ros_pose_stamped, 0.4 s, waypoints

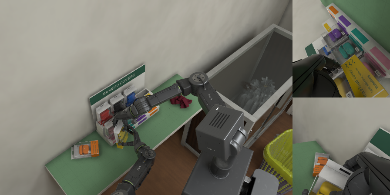R 562 -137 1058, 0 30 -96, 99 13 4, 27, tips 12 16 105, 18 55 105, 3 55 106, -11 57 102, -23 60 92. L 542 -141 991, 97 17 -17, -17 98 1, 81, tips 12 13 102, 19 -89 104, 4 -87 106, -10 -87 103, -23 -88 86. Base. Camera 93 479 2207, 30 -57 -76, -87 -49 3
right_pose: {position: {x: 0.5624, y: -0.1368, z: 1.0580}, orientation: {x: -0.650, y: -0.745, z: -0.112, w: 0.100}}
right_gripper: {position: 0.0266}
right_thumb: {thumb_x: 0.0123, thumb_y: 0.0162, thumb_z: 0.1048}
right_index: {index_x: 0.0180, index_y: 0.0552, index_z: 0.1054}
right_middle: {middle_x: 0.0033, middle_y: 0.0555, middle_z: 0.1060}
right_ring: {ring_x: -0.0107, ring_y: 0.0565, ring_z: 0.1023}
right_little: {little_x: -0.0227, little_y: 0.0601, little_z: 0.0915}
left_pose: {position: {x: 0.5423, y: -0.1409, z: 0.9911}, orientation: {x: -0.063, y: 0.761, z: 0.061, w: 0.643}}
left_gripper: {position: 0.0806}
left_thumb: {thumb_x: 0.0122, thumb_y: 0.0132, thumb_z: 0.1022}
left_index: {index_x: 0.0185, index_y: -0.0895, index_z: 0.1041}
left_middle: {middle_x: 0.0035, middle_y: -0.0868, middle_z: 0.1057}
left_ring: {ring_x: -0.0101, ring_y: -0.0870, ring_z: 0.1029}
left_little: {little_x: -0.0232, little_y: -0.0878, little_z: 0.0857}
base: {forward: 0.0000, left: 0.0000, turn_left: 0.000}

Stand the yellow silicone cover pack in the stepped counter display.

right_pose: {position: {x: 0.5608, y: -0.1371, z: 1.0580}, orientation: {x: -0.651, y: -0.744, z: -0.112, w: 0.100}}
right_gripper: {position: 0.0108}
right_thumb: {thumb_x: 0.0141, thumb_y: 0.0421, thumb_z: 0.0976}
right_index: {index_x: 0.0172, index_y: 0.0429, index_z: 0.1013}
right_middle: {middle_x: 0.0037, middle_y: 0.0471, middle_z: 0.1029}
right_ring: {ring_x: -0.0102, ring_y: 0.0528, ring_z: 0.1015}
right_little: {little_x: -0.0227, little_y: 0.0594, little_z: 0.0915}
left_pose: {position: {x: 0.5012, y: -0.1489, z: 0.9975}, orientation: {x: -0.063, y: 0.761, z: 0.062, w: 0.643}}
left_thumb: {thumb_x: 0.0123, thumb_y: 0.0204, thumb_z: 0.0980}
left_index: {index_x: 0.0182, index_y: -0.1002, index_z: 0.0979}
left_middle: {middle_x: 0.0035, middle_y: -0.0983, middle_z: 0.1001}
left_ring: {ring_x: -0.0102, ring_y: -0.0996, ring_z: 0.0964}
left_little: {little_x: -0.0233, little_y: -0.0968, little_z: 0.0790}
base: {forward: 0.0000, left: 0.0001, turn_left: 0.000}
